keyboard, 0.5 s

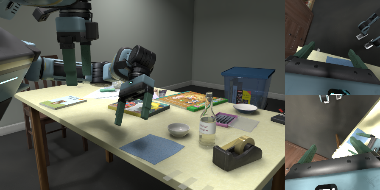R -142 89 531, 0 100 0, 3 0 100, 110. L -38 238 648, -17 75 -64, -67 39 63, 110. Camera 376, 0 25 97, 100 2 0

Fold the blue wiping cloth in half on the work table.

L> d8 f31 s8 i18
